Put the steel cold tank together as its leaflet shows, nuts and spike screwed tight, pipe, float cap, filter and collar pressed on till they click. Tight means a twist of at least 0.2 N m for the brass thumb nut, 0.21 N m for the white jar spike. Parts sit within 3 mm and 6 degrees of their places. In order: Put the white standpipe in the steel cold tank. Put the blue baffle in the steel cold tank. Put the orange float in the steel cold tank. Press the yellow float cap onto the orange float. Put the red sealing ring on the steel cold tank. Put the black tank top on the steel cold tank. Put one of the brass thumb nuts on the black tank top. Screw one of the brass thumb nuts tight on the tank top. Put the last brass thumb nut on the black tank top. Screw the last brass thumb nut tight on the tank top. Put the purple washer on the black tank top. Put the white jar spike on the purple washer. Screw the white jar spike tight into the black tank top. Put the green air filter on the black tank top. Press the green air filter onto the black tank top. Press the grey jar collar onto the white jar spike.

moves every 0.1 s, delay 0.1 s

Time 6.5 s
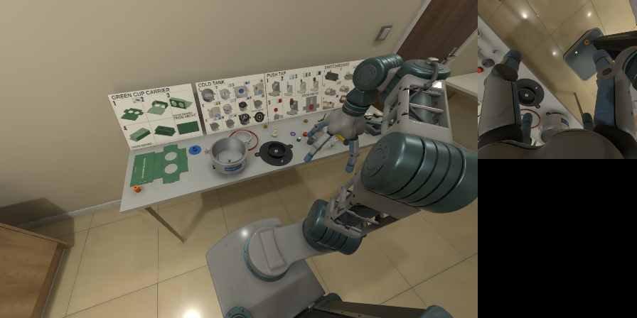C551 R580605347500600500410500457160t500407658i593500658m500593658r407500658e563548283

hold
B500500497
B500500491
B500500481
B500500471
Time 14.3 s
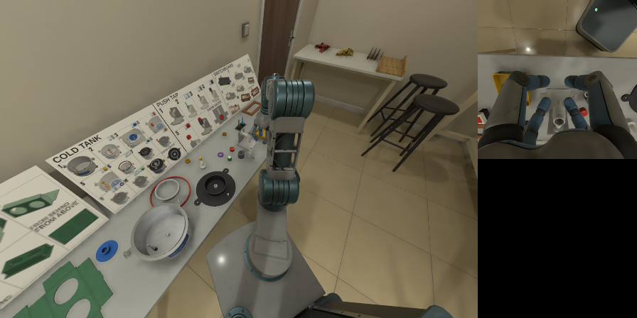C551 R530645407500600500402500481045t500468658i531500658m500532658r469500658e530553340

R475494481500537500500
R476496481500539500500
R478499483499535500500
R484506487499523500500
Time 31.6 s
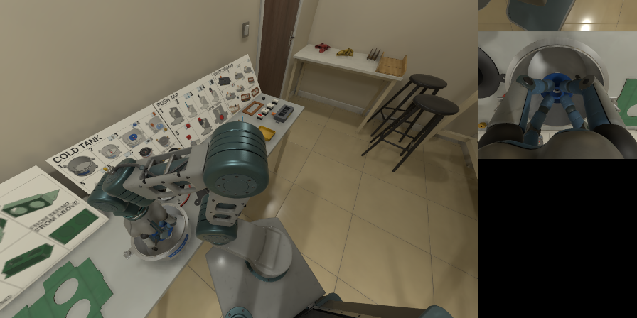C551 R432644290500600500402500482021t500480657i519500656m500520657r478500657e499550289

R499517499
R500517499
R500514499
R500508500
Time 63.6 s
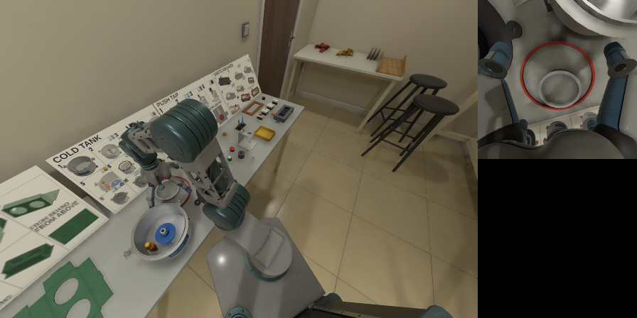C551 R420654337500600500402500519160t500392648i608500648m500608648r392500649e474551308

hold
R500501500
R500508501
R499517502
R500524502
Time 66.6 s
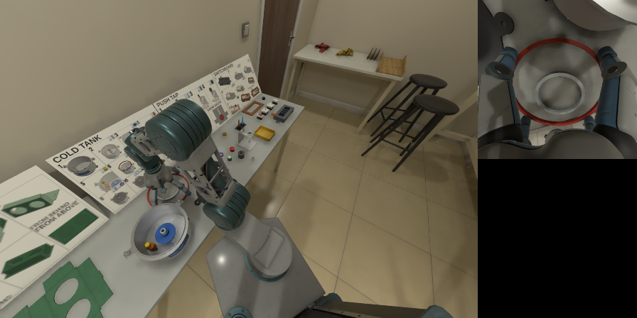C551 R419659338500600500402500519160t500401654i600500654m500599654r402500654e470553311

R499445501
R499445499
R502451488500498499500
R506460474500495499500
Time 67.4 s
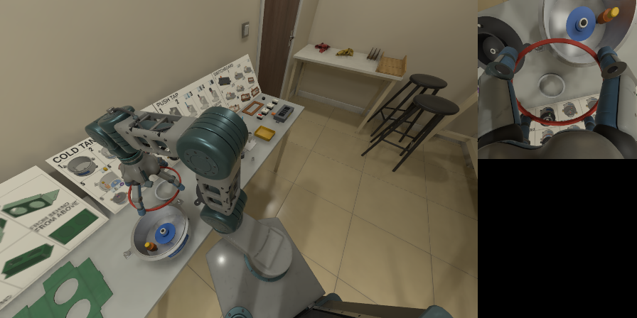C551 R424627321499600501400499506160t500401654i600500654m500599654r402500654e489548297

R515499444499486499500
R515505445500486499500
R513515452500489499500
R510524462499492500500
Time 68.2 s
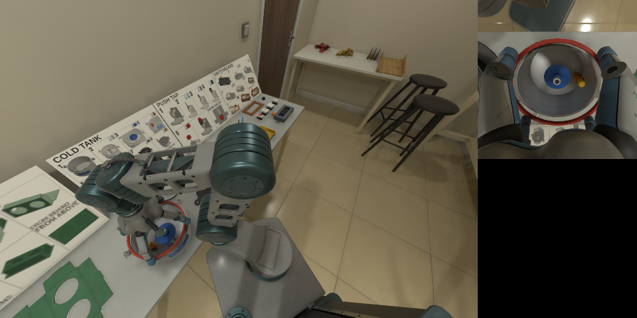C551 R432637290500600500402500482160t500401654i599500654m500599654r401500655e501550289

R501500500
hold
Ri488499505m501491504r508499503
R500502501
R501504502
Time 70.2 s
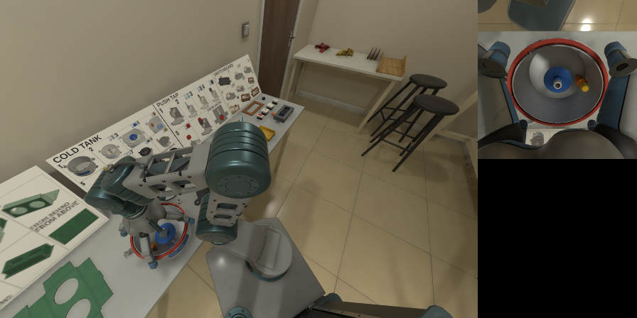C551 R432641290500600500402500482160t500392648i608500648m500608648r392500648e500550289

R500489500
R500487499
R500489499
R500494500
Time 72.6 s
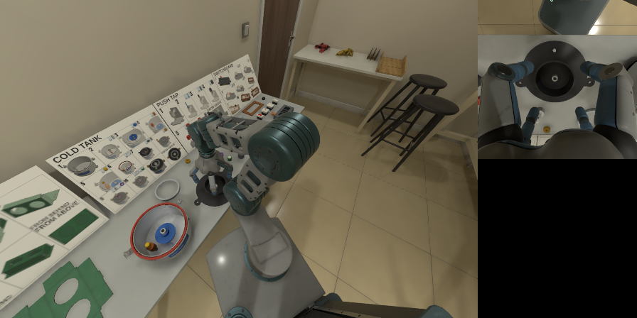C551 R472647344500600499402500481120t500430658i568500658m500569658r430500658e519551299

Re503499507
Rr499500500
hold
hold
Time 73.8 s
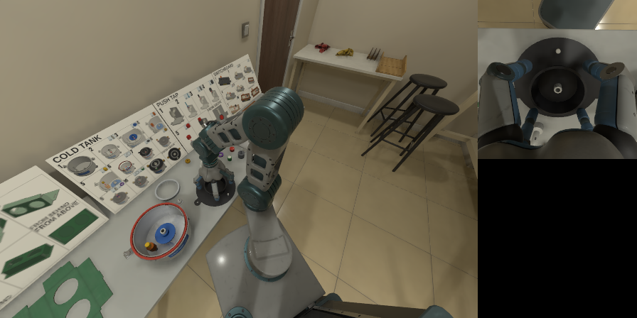C551 R472662345500600500402500480125t500428658i572500658m500573658r427500658e516548315

R500500499
hold
hold
Rt500511500i489500500m500489500r512500500
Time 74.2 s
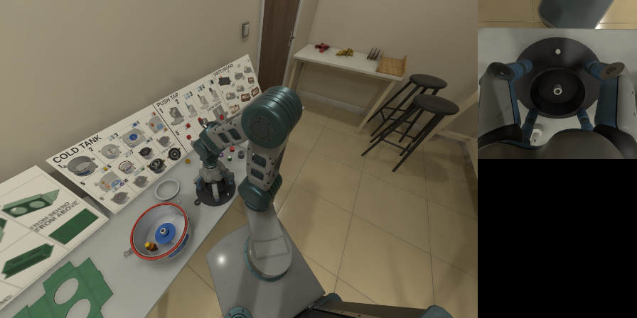C551 R472663345500600500402500481125t500428658i572500658m500573658r427500658e516548316

hold
Rt500511500i489500500m500489500r512500500
Rt500511500i489500500m500489500r512500500
Rt500512500i488500500m500489500r512500500
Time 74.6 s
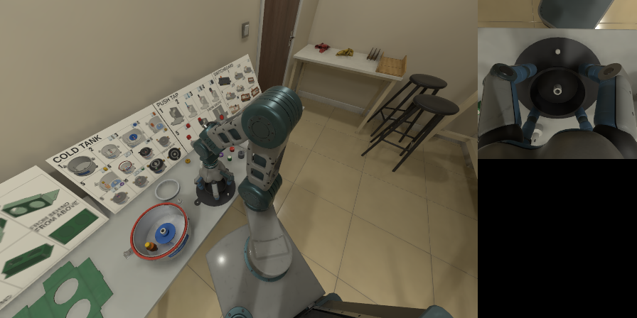C551 R472663345500600500402500480105t500438658i562500658m500563658r438500658e516548316

Rt500499500i495500500m500494500r500500499
Rt500506499i489500499m500488499r511500499
Rt500515497i476500496m500476496r524500496
Rt500523495i466500492m500466492r535500492
Rt500522496
Rr533500493
R500498500
R500487501e511500498
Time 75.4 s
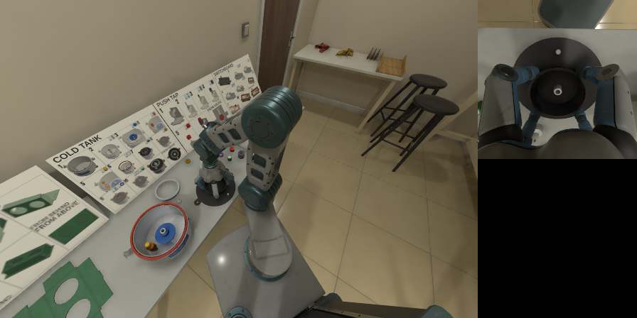C551 R472663345500600500402500480096t500444657i558500658m500558658r443500657e516548316

R500473501e522500496
R501459501e530501492
R500449501e529502488
R497445498
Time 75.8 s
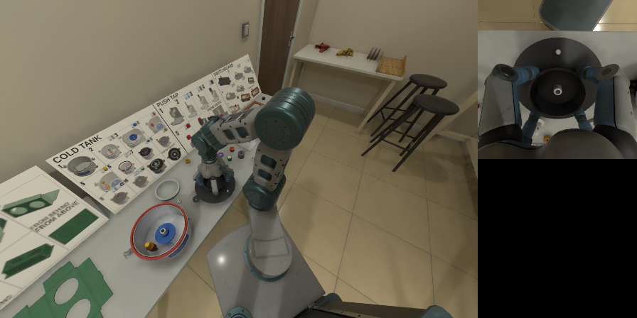C551 R472653346500600500402500481096t500444657i558500657m500558658r443500657e524549314

R493446493
R486452483
R480459473
R474470463
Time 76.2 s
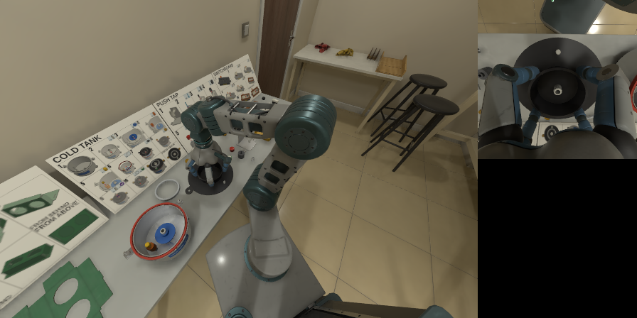C551 R469631342499600500402500481096t500444657i557500657m500558658r443500657e532550309

R471480458
R470489455
R469496454
R467501453499500500500
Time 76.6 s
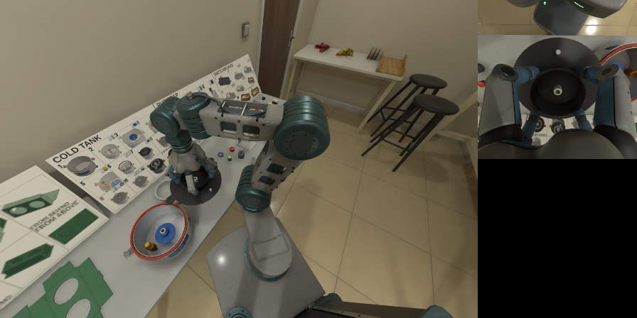C551 R458621326500600501402500481096t500444657i557500657m500558658r443500657e529551310

R465504453
R465505454
R467505455
R470506458
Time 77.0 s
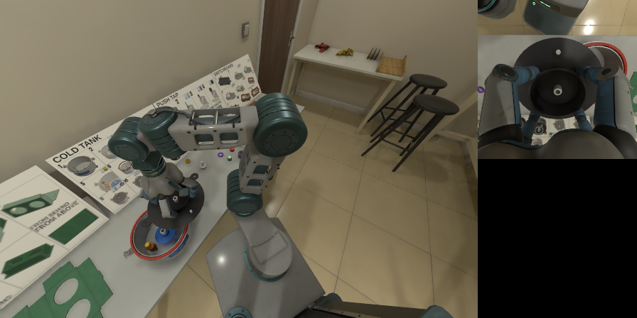C551 R444622307500600500402500481096t500444657i557500657m500558658r443500657e516550311

R472509463
R481512474
R490514486
R497509495
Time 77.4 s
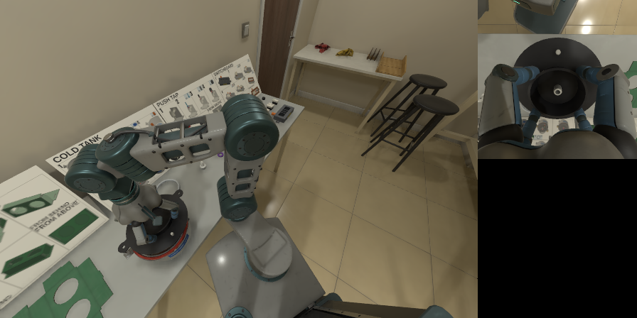C551 R434626292500600500402500481096t500444657i557500657m500558658r443500657e503549308

hold
hold
R501500500500501500500
hold
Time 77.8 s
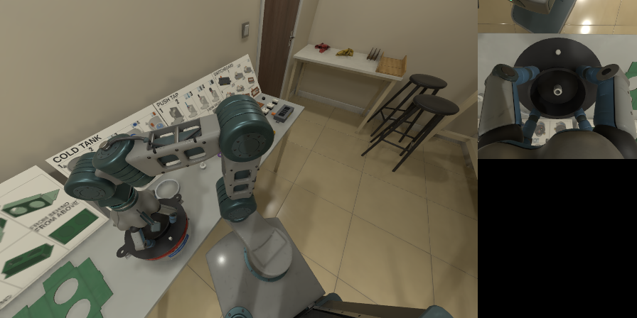C551 R433629290500600500402500481096t500444657i557500657m500558658r443500657e501549307

hold
R500502499500499500500
R499506499
R499509499
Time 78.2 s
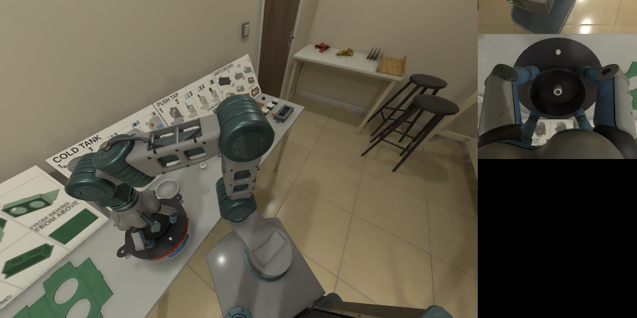C551 R433629290500600500402500481096t500444657i557500657m500558658r443500657e501549307

R500510499
R501510500
R501509500
R501505500
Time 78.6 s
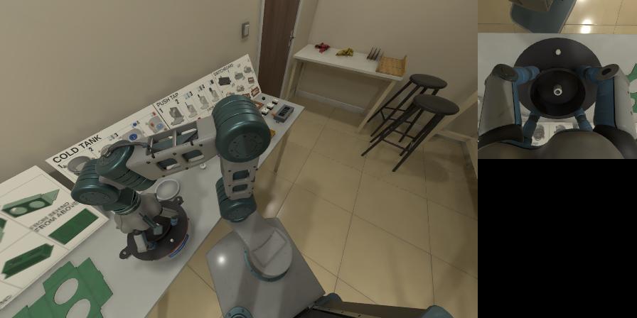C551 R432633290500600500402500481096t500444657i557500657m500558658r443500657e500548307

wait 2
R501501500t500510499i483500498m500483498r517500498
Rt500499500i501500500m500499500r501500500
Rt500498500i502500500m500502500r498500500
Rt500496500i504500500m500504500r496500500
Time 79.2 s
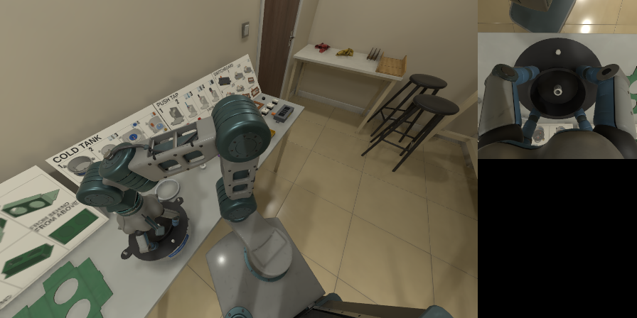C551 R433635290500600500402500481098t500442657i559500657m500560658r441500657e500548307

R500500499t500489500i510500500m500510500r490500500
Rt500486500i514500500m500514500r485500500
Rt500490500i510500500m500509500r490500500
Rm500504500
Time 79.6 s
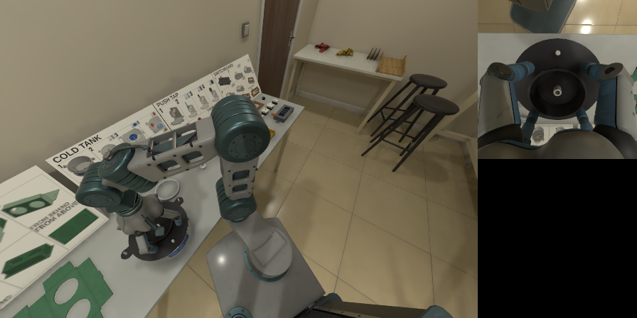C551 R433635290500600500402500481121t500430657i569500658m500571658r430500658e500548307

Ri501500500
Rm500499500
R500495501
R500487501
R500481501
R499481500
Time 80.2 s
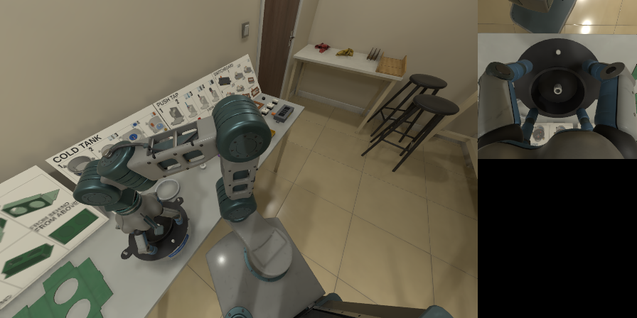C551 R433632290500600500402500481124t500429657i571500658m500572658r428500657e500548307

R499487500
R500494500
hold
hold
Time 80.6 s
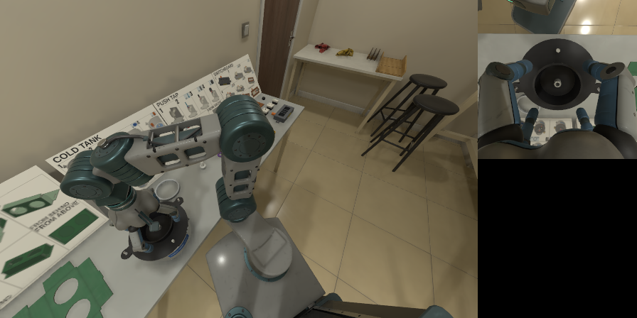C551 R433627290500600500402500481124t500429657i571500658m500572658r428500657e501549307

hold
R500490504t500513500i488500500m500489500r512500500
R499482512500498500500
R499484528500494500500t500513500i489500500m500489500r512500500
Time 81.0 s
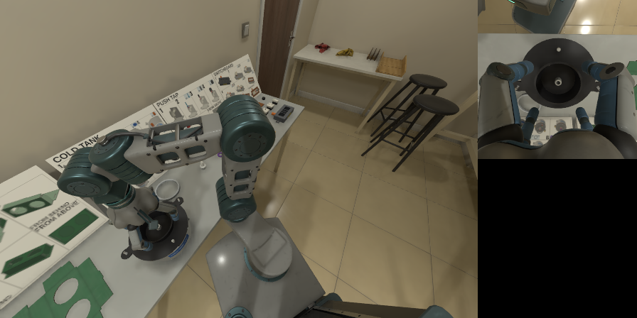C551 R433624291500600500402500480113t500435657i567500658m500567658r433500658e502549307

R499494543500488500500t500512500i489500500m500489500r512500500
R499504552500481500500t500512500i488500500m500489500r512500500
R499511553500475500500t500512500i488500500m500488500r512500500
R499514552501473500500t500512500i488500500m500488500r512500500
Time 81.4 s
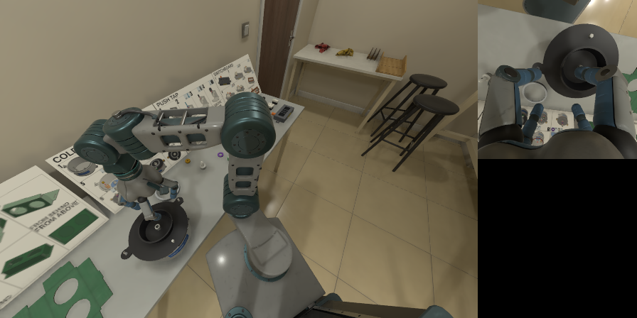C551 R432623309500600499408500460085t500450657i553500658m500554658r447500658e503548309

R499515552501473501500t500512500i488500500m500488500r512500500
R499515552501472501500t500512500i487500500m500487500r512500500
R499515551501472500500t500510500i487500500m500487500r513500500
R499514550501472500500t500505500i493500500m500488500r507500500
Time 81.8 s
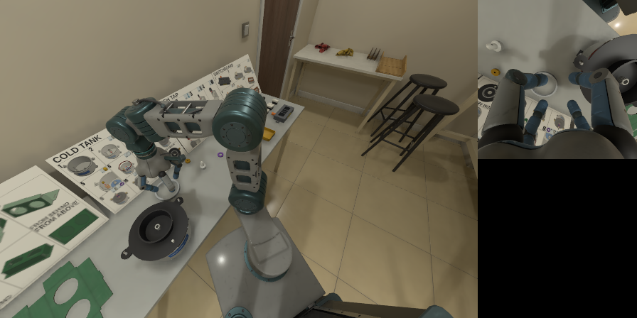C551 R431629330500600499431500427056t500465657i539500658m500540658r461500658e501549314

R499514550501472501500t500503500i494500500m500494500r506500500
R500514551501472501500t500502500i496500499m500496499r503500499
R500515551501472501500t500507498i490500497m500492497r510500497
R499516552501472501500t500502500i496500499m500495499r504500499
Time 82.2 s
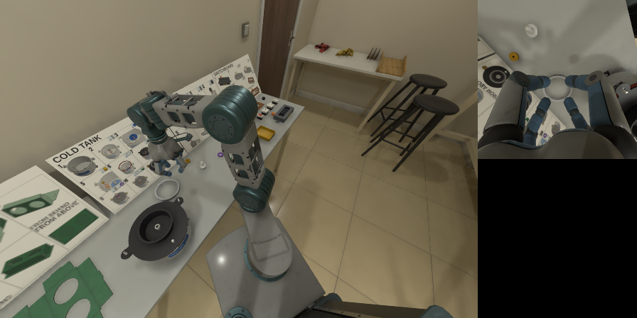C551 R431635351500600499465499406043t500470657i532500657m500532658r468500657e495551321

R499516552501473500500t500499500i500500501m500500501r500500501
R498519550501474500500i503500501m500503501
R497522546501476501500
R498527540501482501500r499500500
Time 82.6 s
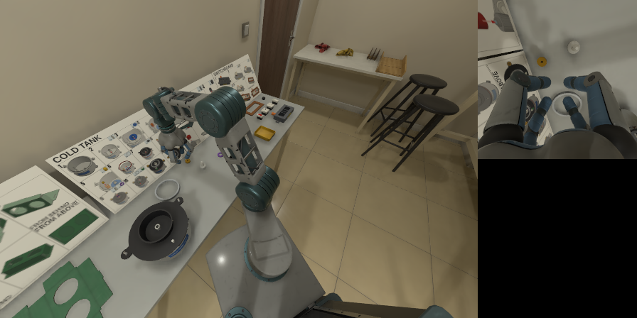C551 R431642373500600499503499400040t500470657i530500657m500529657r470500657e489556332

R499529532501489501500
R499526519501495500500
R499520508
R499511501
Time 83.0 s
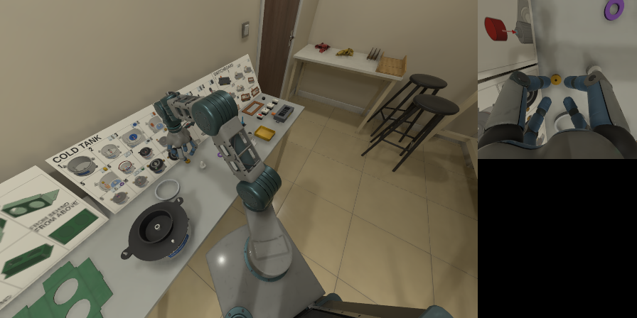C551 R431652384500600499517499401041t500470657i530500657m500530657r470500657e484563341

hold
hold
hold
R499512501
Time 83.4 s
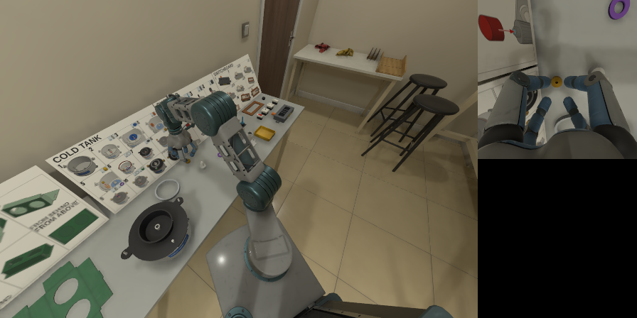C551 R430655384500600500517500401041t500470657i530500657m500530657r470500657e483564342

R499523502
R499527501
R500522500
R500513499
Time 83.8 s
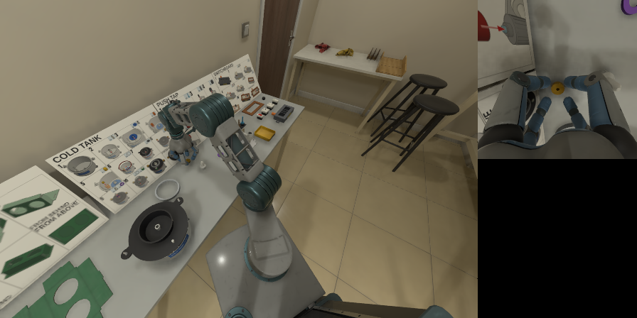C551 R430663384500600500517500401041t500470657i530500657m500530657r470500657e481566343

hold
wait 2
Rt500504500i496500500m500495500r505500500
hold
Rt500504500i496500500
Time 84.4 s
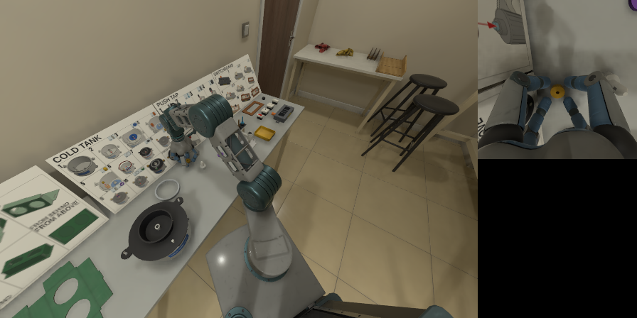C551 R430665384500600500517500401040t500470657i530500657m500530657r470500657e480567344

Rt500504500i496500500m500495500r505500500
Rt500504500i496500500m500495500r505500500
Rt500504500i496500500
Rt500504500i496500500m500495500r505500500
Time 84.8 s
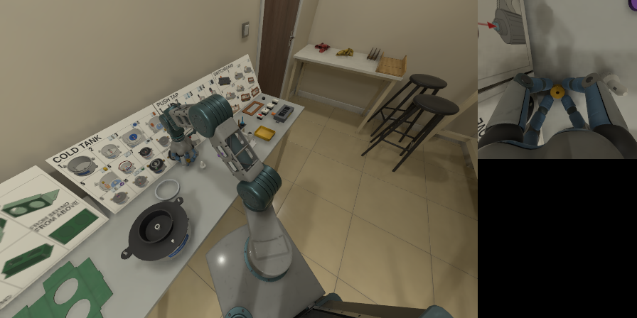C551 R430665384500600500517500401028t500476657i525500657m500524657r476500657e480567344

Rt500504500i496500500m500495500r505500500
Rt500499500i496500500m500499500r505500500
Rt500502499i497500498m500496498r503500498
Rt500505497i492500496m500491495r508500495
Rt500508496i488500493m500487493r512500493
Ri488500494m500488494
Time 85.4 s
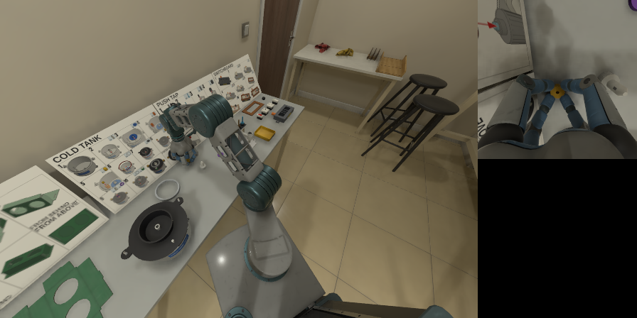C551 R430665384500600500517500401022t500479657i521500657m500520657r480500657e480567344

Rt500507497i489500495r511500495
hold
hold
R500487499
R500474495
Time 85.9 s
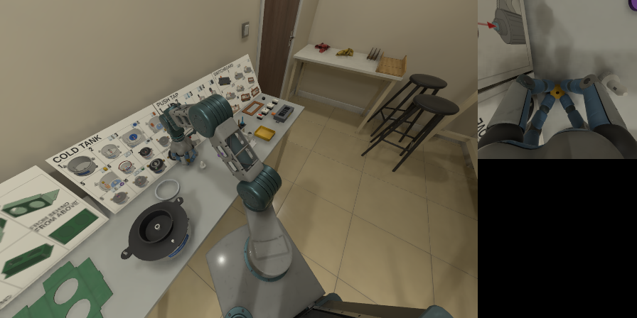C551 R430665384500600500517500401021t500480656i521500657m500520657r481500657e480567344

R498462485500498500500
R496457474500494500500
R494460464500488500500
R493467457500483500500
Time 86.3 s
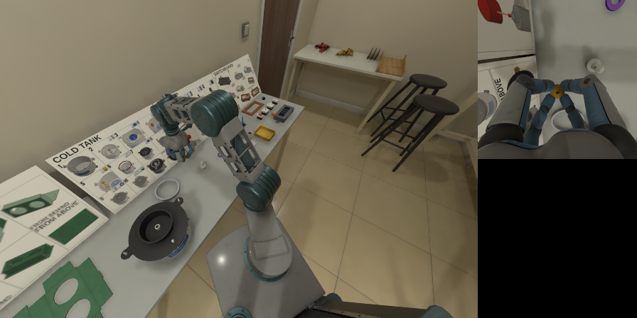C551 R429649377500600501522501403021t500480656i521500657m500520657r481500657e484561338

R492473452499480500500
R491476449499478499500
R492481448499476499500
R492485447500476500500
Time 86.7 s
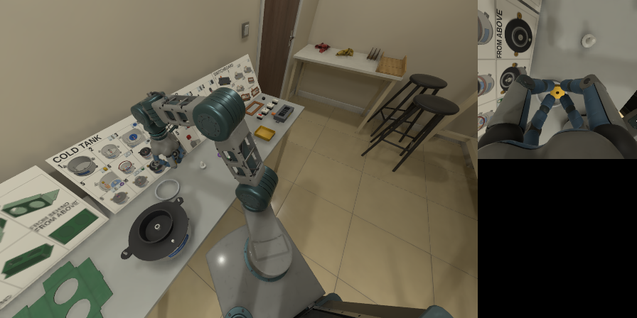C551 R426638357500600500550501413021t500480656i521500657m500520657r481500657e489555328

R493487446500477500500
R493487445499477499500
R492488445499476499500
R493488446499476500500
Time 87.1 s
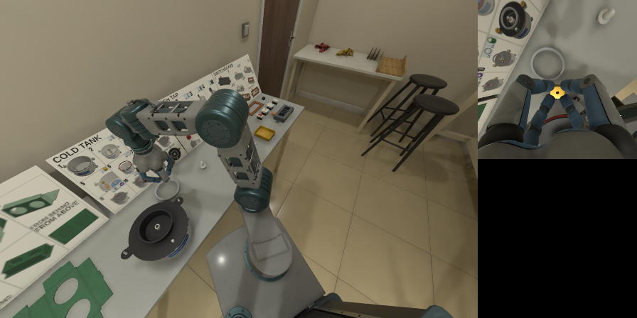C551 R423633334500600500576500435021t500480656i521500657m500520657r481500657e491552319

R493487448499477500500
R492486449500477500500
R491486449500477499500
R491486448499477500500
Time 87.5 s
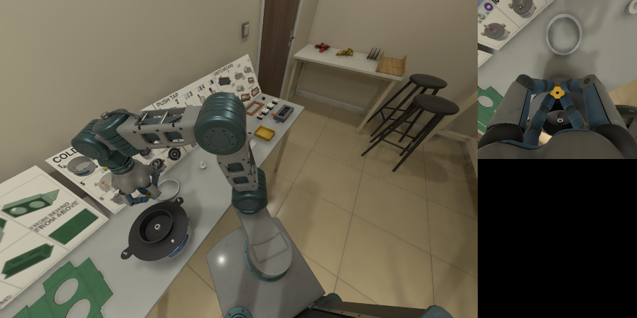C551 R420627312500600501593501465021t500480656i521500657m500520657r481500657e491551313

R492488448499477500500
R492491447500477500500
R492495447500478500500
R493500448500481500500
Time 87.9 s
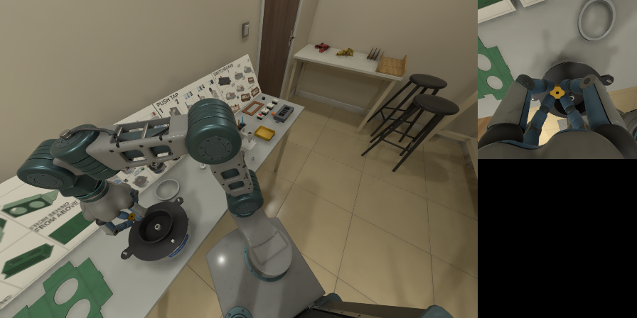C551 R416623290500600500600500497021t500480656i521500657m500520657r481500657e487550307

R493509453499488500500
R493518460499494500500
R495522475
R498519489500499500500
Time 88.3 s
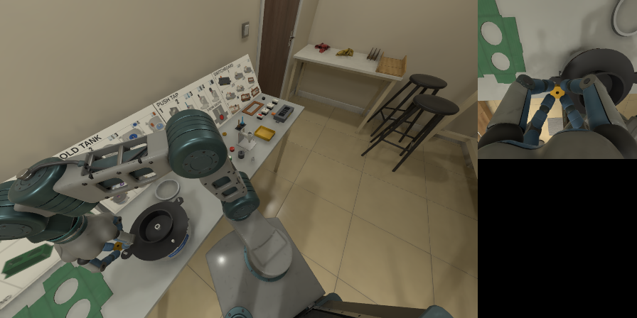C551 R413628272500600500599500513021t500480656i521500657m500520657r481500657e480551300

R500511497
hold
hold
R501500501
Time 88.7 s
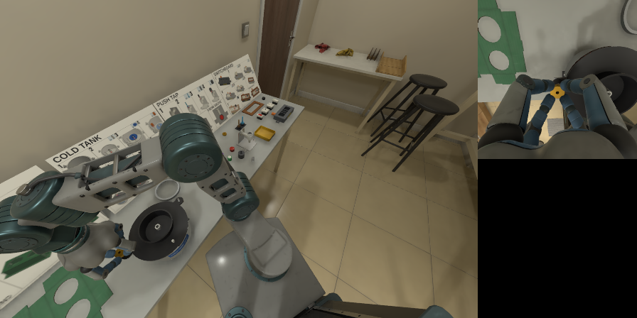C551 R413632270500600500599500514021t500480656i521500657m500520657r481500657e478552298

hold
R501501501
R501504502
R501508502
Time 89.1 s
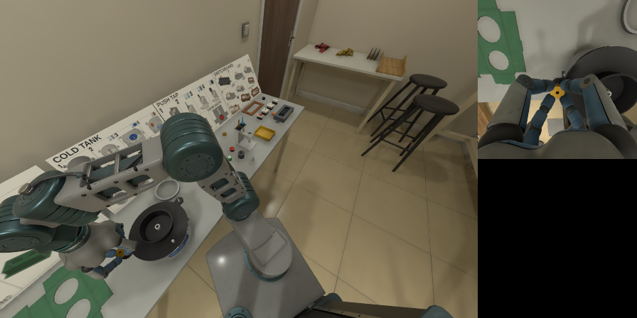C551 R413632271500600500599500514021t500480656i521500657m500520657r481500657e478552298

R500510502
R500508501
hold
hold
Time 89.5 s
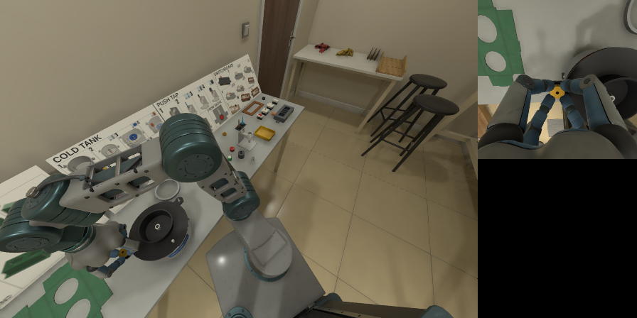C551 R413635271500600500599500514021t500479656i521500657m500519657r481500657e478552298

R501502501500505500500i488499494m500488494r513499494
R501502500500513500500t500508497i487499494m500487494r514499493
R501501500500530500500i487499494r514499493e499503501
R501501501500547499500i487499494r514499493
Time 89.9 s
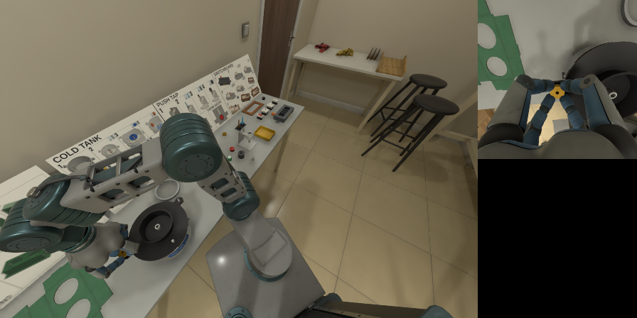C551 R413636271499600500600501501021t500479657i521500656m500519657r481500657e478552298

R501501501500556500500i487499494r514499494
R501501501500558500500i487499494r514499493
R501501501500558500500i487499494r514499493
R501501501499558499500i487499494r514499493
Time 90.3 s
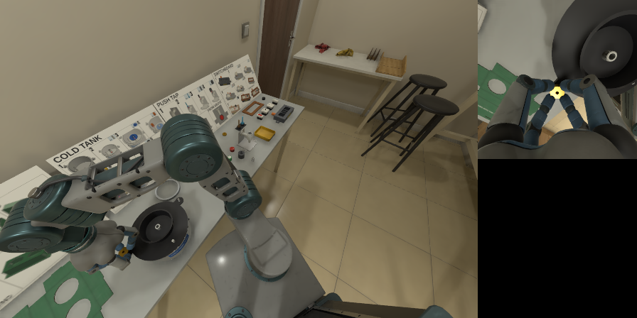C551 R413636271499600500571501430021t500479657i520500656m500519657r481500657e478553299

R501501501499558499500i487499494r514499493
R501501501500558499500i487499494r514499493
R501501501500558499500t500508496i487498494r514498493
R502501501500558499500i487498494m500486493r515498493
